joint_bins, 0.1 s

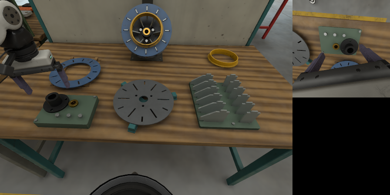R joints -77 106 74 98 71 103 155, 680 209 163, 0 0 -100, 0 100 0, 110. Torso joints 548. Base. Camera 247 -21 499, 66 -18 -73, -26 -97 0

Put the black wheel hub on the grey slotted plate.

129 128 129 127 128 128 129 172 128 128 128 128
